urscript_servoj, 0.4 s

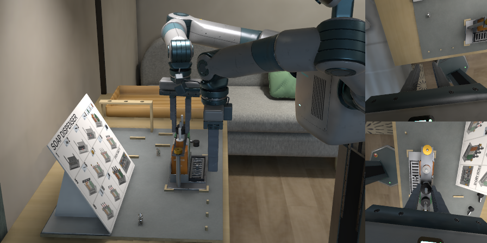R joints 101 43 -94 123 -82 88 -163, 496 -181 1011, 0 0 -100, 89 -45 0, 32. L joints 129 38 -124 118 -66 71 -135, 519 200 1068, 0 0 -100, -36 -93 0, 40. Torso joints 703. Base. Camera 932 1351 1661, -26 -89 -37, -96 28 -1
servoj([1.7547, 0.7500, -1.6434, 2.1530, -1.4350, 1.5376, -2.8447]) # right
rq_move(191) # right
servoj([2.2473, 0.6698, -2.1582, 2.0514, -1.1545, 1.2374, -2.3496]) # left
rq_move(175) # left
set_torso([0.703])
set_base([0.000, 0.000, 0.0000])

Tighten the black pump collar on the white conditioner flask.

servoj([1.7506, 0.7494, -1.6454, 2.1534, -1.4390, 1.5352, -2.8439]) # right
rq_move(161) # right
set_base([0.000, 0.000, 0.0005])
